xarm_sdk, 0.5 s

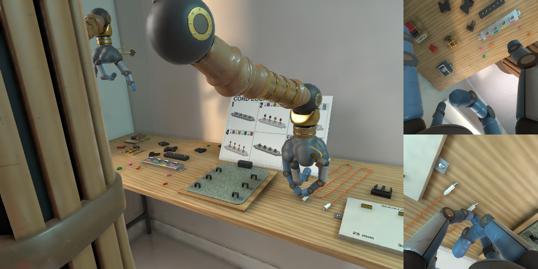R 414 -445 24, 5 -1 -100, 42 91 1, 0, tips 0 -5 174, -26 0 114, 1 12 179, -140 0 161. L 578 341 344, 0 0 -100, 0 -100 0, 195, tips 0 110 179, 144 0 159, 0 -110 179, 26 0 114. Base. Camera -325 -431 419, 89 36 -27, 36 -93 -8
right.set_servo_cartesian([414.2, -445.1, 24.1, 179.6, 2.8, 155.4])
right.set_gripper_position(0)
right.move_thumb(0.0, -5.3, 174.5)
right.move_index(-25.6, -0.1, 113.6)
right.move_middle(1.1, 11.6, 179.2)
right.move_ring(-139.8, -0.1, 160.8)
left.set_servo_cartesian([577.7, 340.5, 343.9, 180.0, 0.1, 0.0])
left.set_gripper_position(850)
left.move_thumb(0.0, 110.0, 178.8)
left.move_index(144.4, 0.0, 159.1)
left.move_middle(0.0, -109.9, 178.8)
left.move_ring(26.0, 0.0, 113.9)
base.move(0.0, 0.0, 0.0)

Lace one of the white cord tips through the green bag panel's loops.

right.set_servo_cartesian([412.5, -446.5, 21.4, 179.0, 2.9, 155.3])
right.set_gripper_position(2)
right.move_thumb(0.0, -5.7, 175.3)
right.move_index(-25.8, -0.1, 114.4)
right.move_middle(0.8, 10.5, 179.2)
right.move_ring(-139.3, -0.1, 160.9)
left.set_servo_cartesian([577.7, 340.7, 343.8, 179.9, 0.1, 0.0])
left.move_thumb(0.0, 109.8, 178.8)
left.move_index(146.4, 0.0, 157.6)
left.move_ring(26.1, 0.0, 113.6)
base.move(0.0, 0.1, 0.0)
